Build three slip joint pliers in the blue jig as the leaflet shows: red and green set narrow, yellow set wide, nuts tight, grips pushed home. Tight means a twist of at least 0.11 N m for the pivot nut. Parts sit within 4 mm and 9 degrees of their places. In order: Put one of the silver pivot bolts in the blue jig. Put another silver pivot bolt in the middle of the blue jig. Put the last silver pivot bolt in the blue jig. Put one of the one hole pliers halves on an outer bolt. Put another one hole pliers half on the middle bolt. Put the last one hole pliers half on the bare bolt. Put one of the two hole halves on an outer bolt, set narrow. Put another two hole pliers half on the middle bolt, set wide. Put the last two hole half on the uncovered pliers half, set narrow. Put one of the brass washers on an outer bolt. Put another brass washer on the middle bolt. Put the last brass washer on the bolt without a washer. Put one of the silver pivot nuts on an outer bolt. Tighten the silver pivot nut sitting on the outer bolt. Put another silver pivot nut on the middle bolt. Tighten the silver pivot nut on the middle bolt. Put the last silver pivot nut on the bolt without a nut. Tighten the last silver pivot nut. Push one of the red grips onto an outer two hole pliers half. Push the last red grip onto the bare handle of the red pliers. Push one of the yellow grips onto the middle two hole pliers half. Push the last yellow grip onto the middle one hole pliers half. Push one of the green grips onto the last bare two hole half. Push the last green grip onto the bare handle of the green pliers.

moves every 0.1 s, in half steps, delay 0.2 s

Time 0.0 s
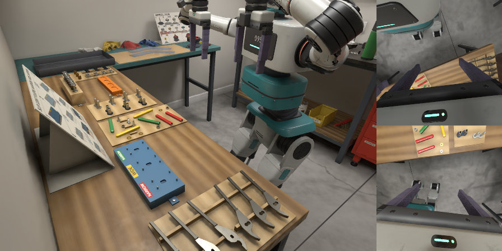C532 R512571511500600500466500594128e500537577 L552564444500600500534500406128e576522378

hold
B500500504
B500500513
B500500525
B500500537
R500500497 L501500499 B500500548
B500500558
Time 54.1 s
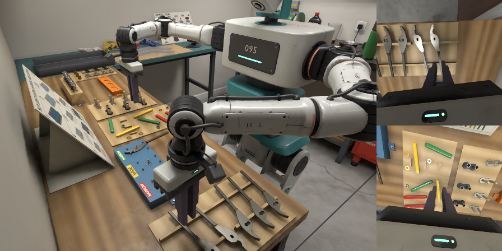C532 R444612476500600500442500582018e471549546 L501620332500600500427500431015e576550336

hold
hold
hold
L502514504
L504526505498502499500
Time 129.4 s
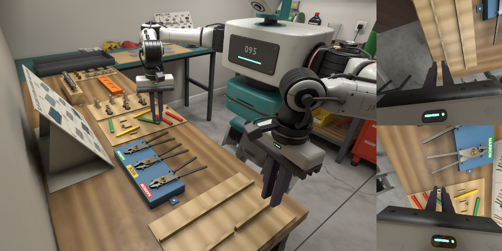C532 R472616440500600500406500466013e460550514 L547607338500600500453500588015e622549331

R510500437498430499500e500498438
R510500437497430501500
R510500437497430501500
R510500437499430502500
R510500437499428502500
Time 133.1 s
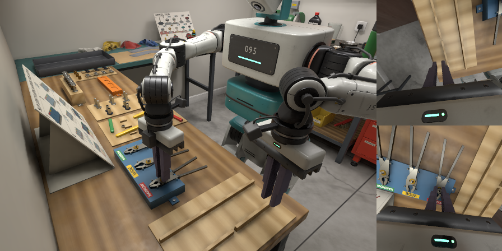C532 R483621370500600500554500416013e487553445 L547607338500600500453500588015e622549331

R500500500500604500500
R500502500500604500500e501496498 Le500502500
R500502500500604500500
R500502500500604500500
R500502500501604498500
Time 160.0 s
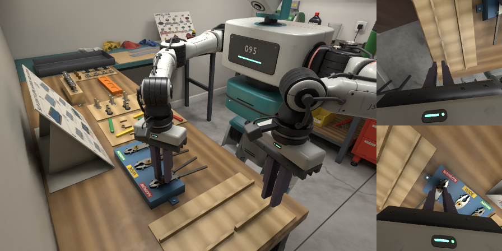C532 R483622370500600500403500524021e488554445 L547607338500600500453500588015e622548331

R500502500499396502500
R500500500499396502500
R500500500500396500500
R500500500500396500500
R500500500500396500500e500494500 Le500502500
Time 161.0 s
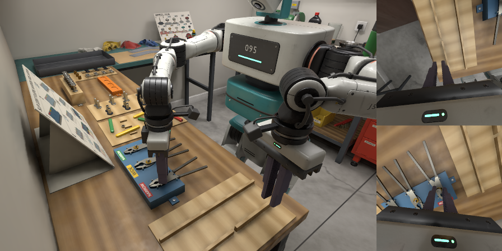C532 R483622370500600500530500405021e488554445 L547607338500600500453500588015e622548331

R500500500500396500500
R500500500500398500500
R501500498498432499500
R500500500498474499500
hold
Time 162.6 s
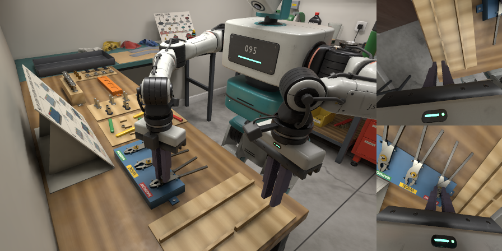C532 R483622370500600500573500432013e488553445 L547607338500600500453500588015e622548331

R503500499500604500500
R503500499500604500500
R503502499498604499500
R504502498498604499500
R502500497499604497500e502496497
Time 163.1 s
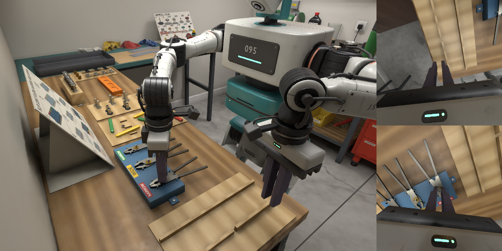C532 R483622370499600500482500402013e488554445 L547607338500600500453500588015e622548331

R502500497499604497500
R502500497500604500500
R502502497500604500500
R502502497498606499500e498498503
R502502497498606499500
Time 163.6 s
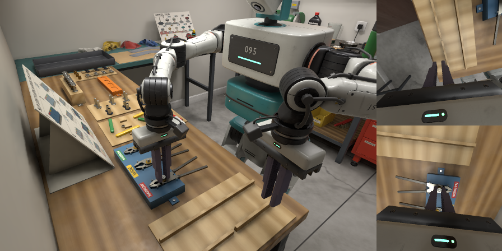C532 R483622370499600501407500463013e488554444 L547607338500600500453500588015e622548331

R502502497498604499500
R502502497500604500500
R502502497500604500500e502496501
R501502496498604499500
R499502497498604499500
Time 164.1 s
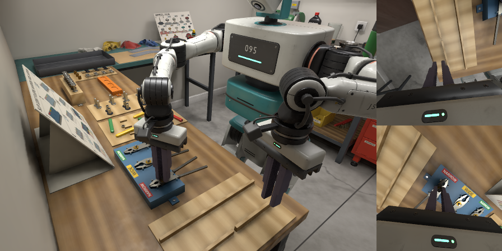C532 R483622370499600501419499559013e488553444 L547607338500600500453500588015e622548331

R499502497498604499500
R501502498498604499500
R501502498500606500500e501500498
R501502498500606500500
R501502498500604500500
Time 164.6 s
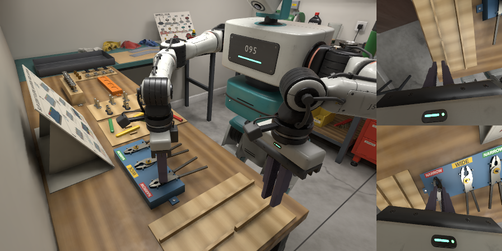C532 R483622370500600500506500600013e488554445 L547607338500600500453500588015e622548331

R501502498498602499500e499498502 Le499500502
R501502498498570499500
R501502498500528500500
hold
R500502500500502500500
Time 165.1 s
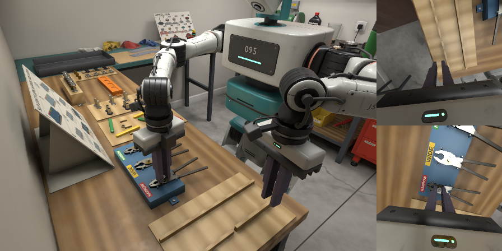C532 R483622370500600500576500565014e488553445 L548607338500600500453500588015e622548331

hold
R500502500500502500514
R500502500500502500510
hold
hold
hold
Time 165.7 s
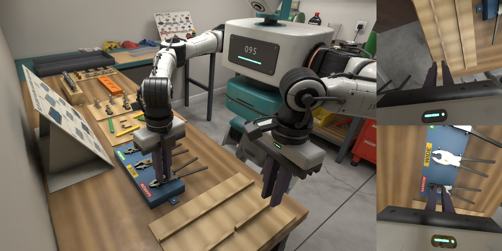C532 R483622370500600500577500564014e488553445 L547607338500600500453500588015e622548331

hold
hold
hold
R499480516500496500497
R497464538500490500500
R494470568500472500500
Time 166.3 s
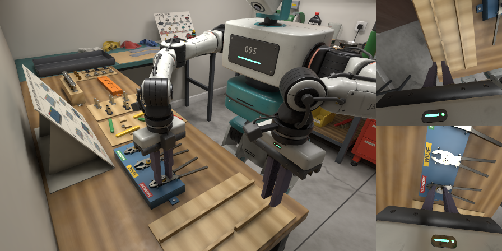C532 R483621371500600500576500565021e486553446 L547607338500600500453500588015e622548331

R495484592500452500500
R495494604501438498500
R494498608501428498500e442494593
R494502608503426499500
R495502607503426499500
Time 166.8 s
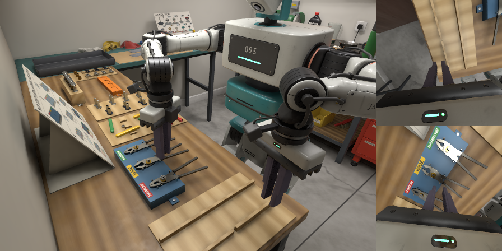C532 R482616395499600499538501592021e468550470 L547607338500600500453500588015e622548331

R497502608504424498500
R494500608504424498500
R494502608503426499500
R495502607503426499500e490500603
R495500607503426499500e500494600
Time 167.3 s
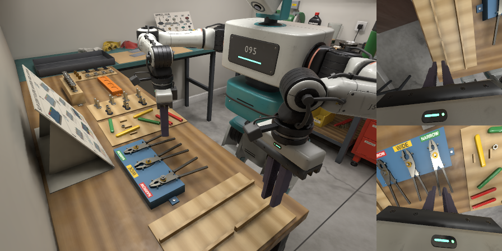C532 R480616425499600499469501595021e459551498 L547607338500600500453500588015e622548331

R494500608503426499500
R494502608503424499500
R494502608503424499500
R494502608503426499500
R495500607503426499500
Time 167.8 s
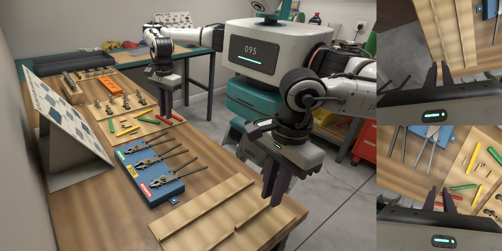C532 R479616455499600499414500551021e463552529 L547607338500600500453500588015e622548331

R495502607503426499500
R495504604503428499500
R495510597503440499500
R496520583502454501500
R498530558502472501500
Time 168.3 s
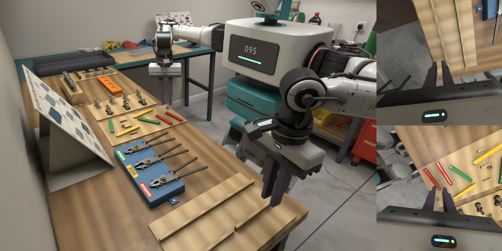C532 R477617483500600499401500487021e481553559 L547607338500600500453500588015e622548331

R497534534503486499500
R499524516
hold
hold
hold
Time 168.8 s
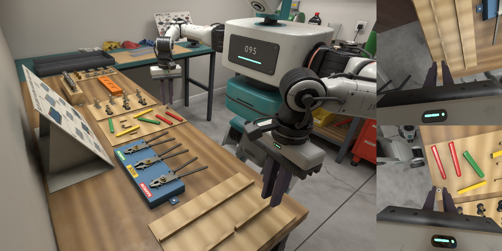C532 R477624493500600500404500473021e489553566 L547607338500600500453500588015e622548331

R496514507
R493528515
R497532512
R499528504
R500518500499500502500
hold
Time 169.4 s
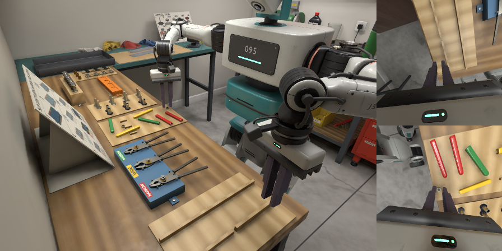C532 R476629495500600500404500473021e490553567 L547607338500600500453500588015e622548331

hold
hold
R500498500500500500479
hold
hold
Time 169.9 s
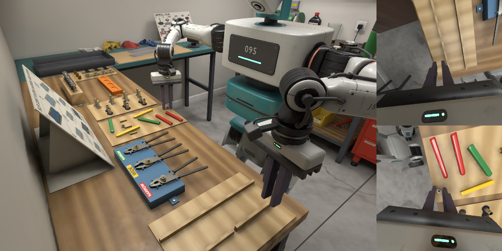C532 R476631495500600500404500473021e491553568 L547607338500600500453500588015e622548331

hold
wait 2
R498472499
R499444494500496500500
R500438471500480500500
R498444441501460498500
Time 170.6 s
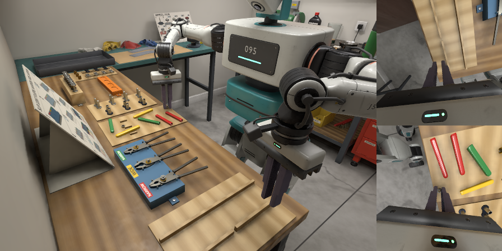C532 R476626494499600500404499473013e491552568 L547607338500600500453500588015e622548331

R495464420501442498500e419496426
R494484410500432500500e420492414
R494496406500428500500e430494409 Le502498501
R494498406499428502500
R494498406497428501500
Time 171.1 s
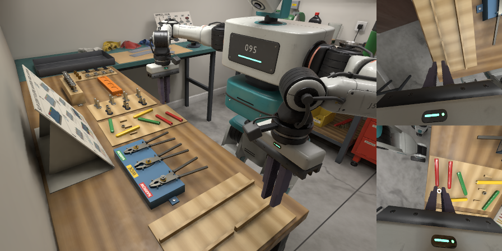C532 R475616475500600501428501431013e471552547 L547607338500600500453500588015e622547331

R494500406498428499500
R493500407497428501500
R494500406497428501500
R494500406497428501500
R493500407499428502500e488498411
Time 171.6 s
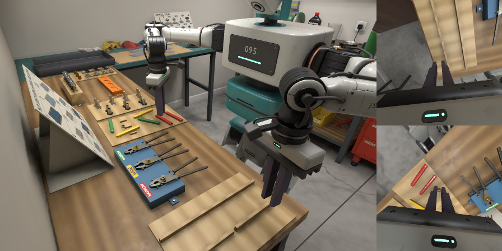C532 R473616449500600500490500400013e461552520 L547607338500600500453500588015e622547331

R493500407499428502500e496494411 Le498506499
R494502406497428501500e502496413
R494502406497428501500
R493500407497428501500
R492500406497428501500
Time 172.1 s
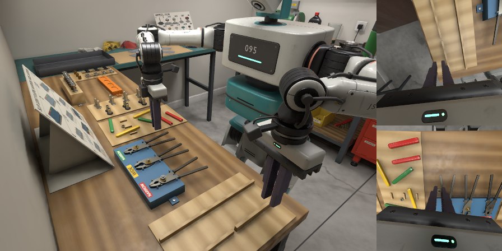C532 R472616423500600501557500418013e460551494 L547607338500600500453500588015e622548331

R492500406497430501500
R493502407499444502500
R493506412499460502500
R493514434497478501500
R494520458
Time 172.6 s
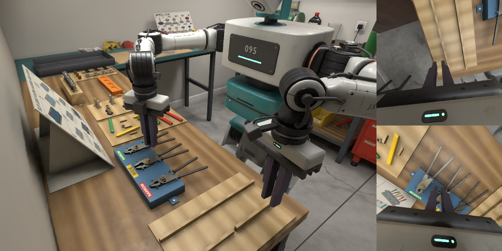C532 R471616397501600501594500466013e468552469 L547607338500600500453500588015e622548331

R495514482
hold
hold
R500502500
R501504498
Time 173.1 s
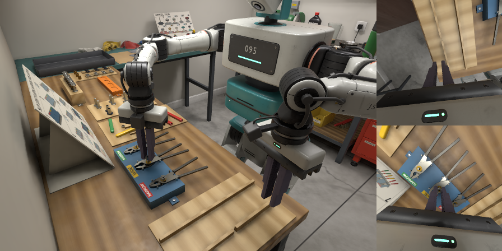C532 R470619389500600500596500472013e471553464 L547607338500600500453500588015e622548331

R500506500
R500506500
R500508500e500498500
R500508500e500498500
Re499496502
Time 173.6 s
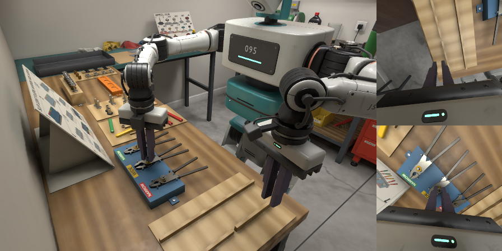C532 R470620389500600500596500472013e471554464 L547607338500600500453500588015e622548331

R500502500
hold
hold
R501502498500544500500
R501502498500590500500
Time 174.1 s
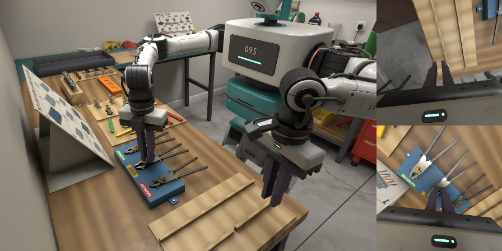C532 R470621389500600500596500472013e471553464 L547607338500600500453500588015e622548331

R500502500500602500500
R500502500500604500500
R500502500500604500500e500500500
R500502500500604500500
R500502500500604500500
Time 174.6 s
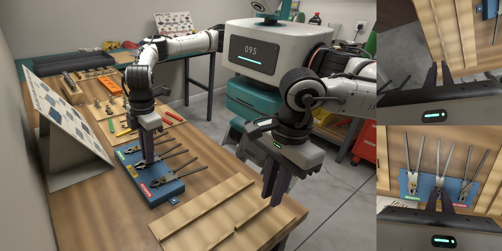C532 R470621389500600500534500406013e471554464 L547607338500600500453500588015e622548331

R500502500500604500500e499496497
R500502500500604500500
R500502500501606498500
R499502502501606498500
R499502502500604500500
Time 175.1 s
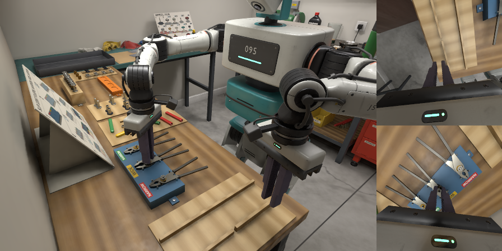C532 R470621389500600499447499415013e471554464 L548607338500600500453500588015e622548331

R501502503500604500500e499500497
R501502503501604498500
R500502500501604498500
R500502500501604498500e502498494
R502502501501604498500
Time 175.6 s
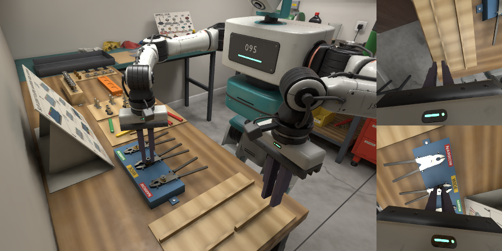C532 R470621389500600499400500500013e471555464 L547607338500600500453500588015e622547331

R502502501500604500500
R502502501501604498500
R502502501501604498500e500496500
R502502501501604498500
R503502499500604500500
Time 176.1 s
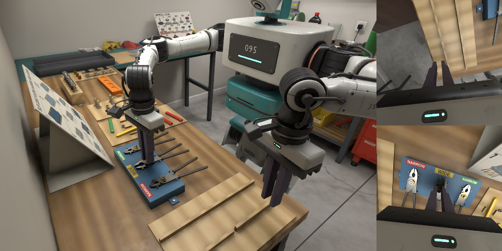C532 R470621389500600500446500584013e471555464 L547607338500600500453500588015e622548331

R503502499500604500500
R503502499500604500500
R503502499499604497500e499498502
R501502498498598499500
R501502498498560499500
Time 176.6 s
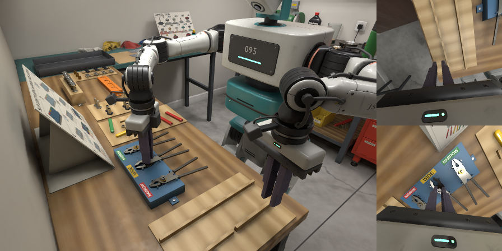C532 R470621389500600500552500586013e471555464 L547607338500600500453500588015e622548331

R501502498500520500500
hold
hold
R500500500500500500500
hold
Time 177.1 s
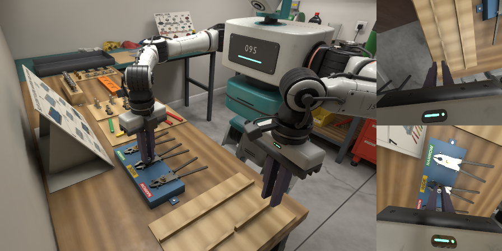C532 R470621389500600500573500568013e471555464 L547607338500600500453500588015e622548331

hold
hold
R500500500500500500515
R500500500500500500508
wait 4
R500500500500496500500
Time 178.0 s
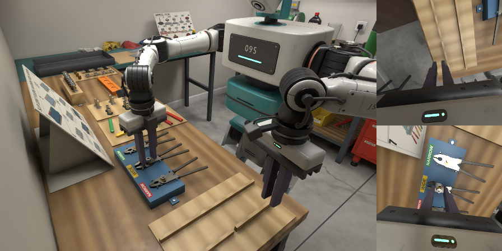C532 R470621389500600500573500568025e471555464 L547607338500600500453500588015e622548331

R501500498498462499500
R501502498498420499500
R501502498500400500500
R501500498500396500500e501494498
R500500500500396500500
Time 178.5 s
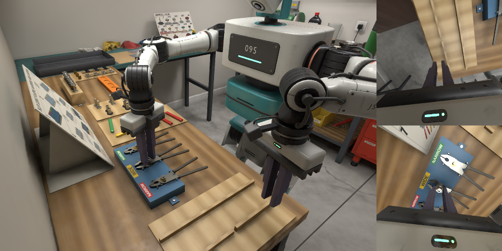C532 R470622389500600500540500592021e471556464 L547607338500600500453500588015e622548331

R499498502500396500500
R500500500500396500500
R500500500500396500500e500492500
R500500500500396500500
R498498499500396500500
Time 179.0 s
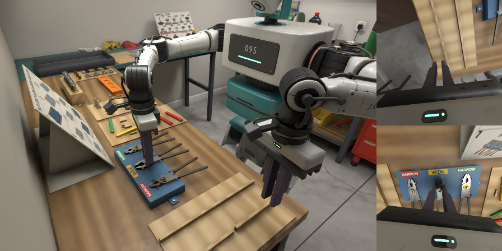C532 R470622389501600500444500583021e471555464 L547607338500600500453500588015e622548331

R500500500500396500500
R500500500499396502500
R500500500499396502500e499496502
R500500500500396500500
R500500500500396500500
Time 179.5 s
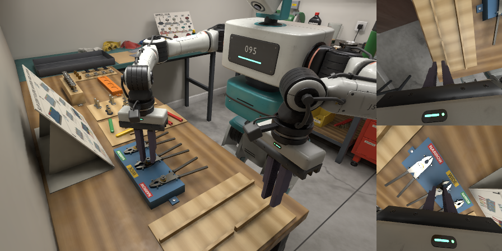C532 R470621389500600500400500497021e471555464 L547607338500600500453500588015e622548331

R500500500500396500500e500496500
R500500500500394500500
R500500500500394500500
R500500500500396500500
R500500500499396502500e498492503
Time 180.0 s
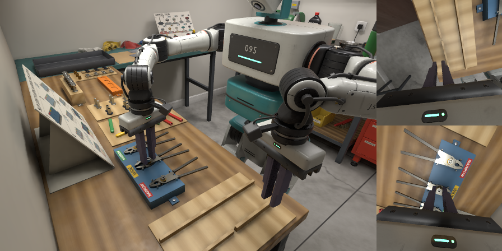C532 R470621389500600500458501409021e471555464 L547607338500600500453500588015e622548331

R500500500499396502500
R500498500500396500500
R500500500501396498500
R500500500500396500500
R500500500498396499500e498498503
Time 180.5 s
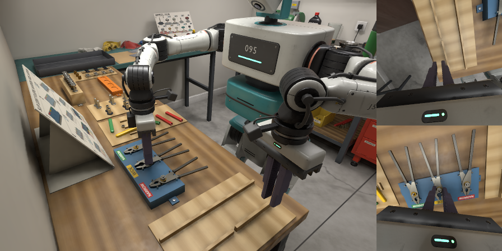C532 R470621389500600500546500411021e471554464 L547607338500600500453500588015e622548331

R500500500498398499500
R500500500500432500500
R500502500500474500500
hold
hold
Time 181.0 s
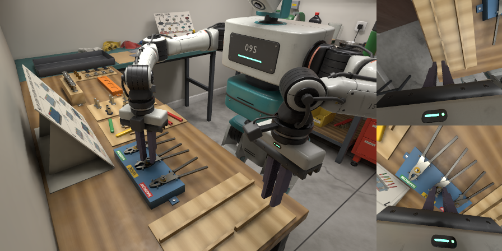C532 R470621389500600500596500471021e471554464 L547607338500600500453500588015e622547331

R500498500500502500479
hold
hold
hold
R500500500500502500500
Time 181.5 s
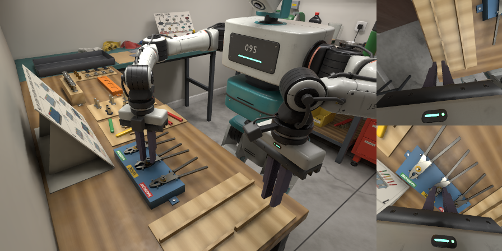C532 R470621389500600500596500471013e471554464 L547607338500600500453500588015e622547331

R500500500500536500500
R500500500500578500500e499494502
R500500500500600500500
R500500500500604500500
R500500500500604500500
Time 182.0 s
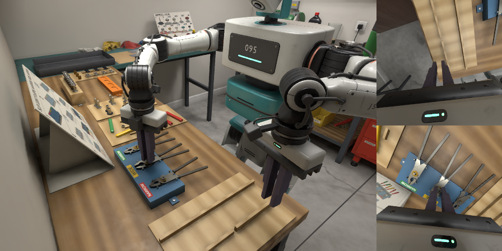C532 R470621389500600500577500437013e471554464 L547607338500600500453500588015e622548331

R500500500500604500500e500496500
R500500500500604500500
R500500500500604500500
R500502500501604498500
R500502500501604498500e501498498
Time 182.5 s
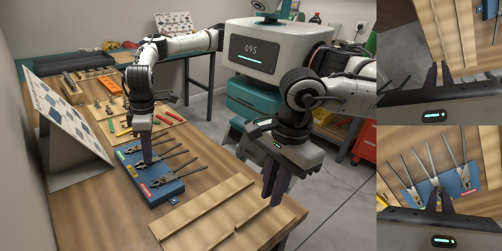C532 R470621389500600500488500401013e471554464 L547607338500600500453500588015e622548331

R500500500500604500500
R500500500500604500500
R500500500500604500500
R501502498500606500500
R501502498501606498500e502500497
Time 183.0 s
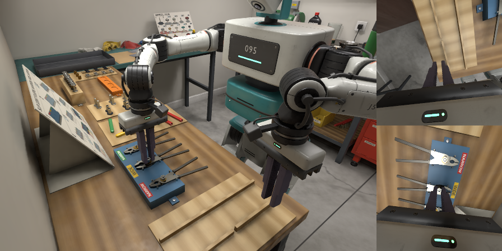C532 R470621389500600500410500457013e471555464 L547607338500600500453500588015e622548331

R500500500501604498500
R500500500500604500500
R500502500500604500500e499500502
R500502500500604500500
R500500500500604500500
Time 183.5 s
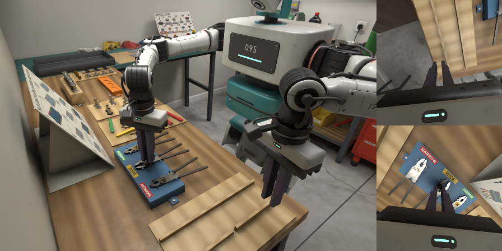C532 R470621389500600500416500554013e471555464 L547607338500600500453500588015e622548331

R500500500500604500500
R500502500500604500500e500500500
R501502498500604500500
R500502500500604500500
R500502500498606499500e497500501
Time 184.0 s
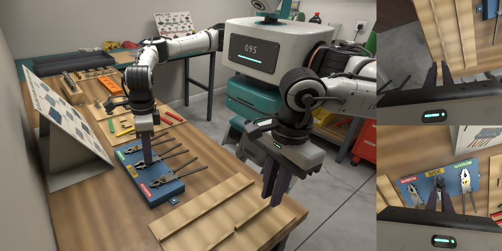C532 R470621389500600500500500600013e471555464 L547607338500600500453500588015e622547331

R500502500498602499500
R500500500500568500500
R500500500500526500500
hold
hold
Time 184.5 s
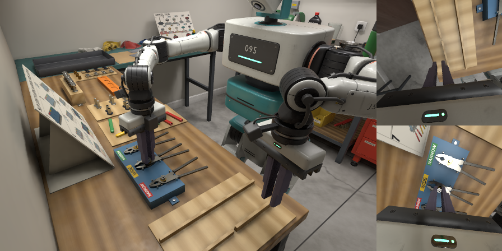C532 R470621389500600500572500569013e471556464 L547607338500600500453500588015e622548331

R500502500500500500514
R500502500500500500508
hold
hold
R500500500
hold
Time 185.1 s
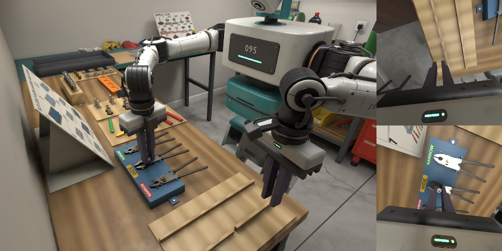C532 R470622389500600500573500569022e471556464 L547607338500600500453500588015e622548331

R500498500500484500500
R500500500500442500500
R501500498500408500500
R501500498500398500500e501494498
R500500500500396500500
